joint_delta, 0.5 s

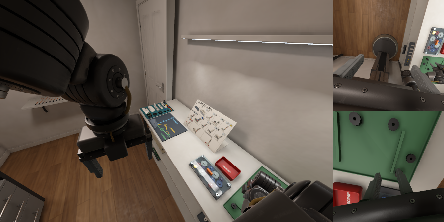R joints -7 -8 63 122 9 -112 74, 168 -504 73, 1 0 -100, -57 82 0, 35. L joints 141 4 -93 119 -60 43 -144, 317 -1 537, 0 0 -100, 0 -100 0, 110. Torso joints 935. Base. Head -23 34. Camera 132 -34 799, 76 -32 -57, -39 -92 0

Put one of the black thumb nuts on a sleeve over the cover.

R512488676464549529148500 L499500499500500499500500 B500500500
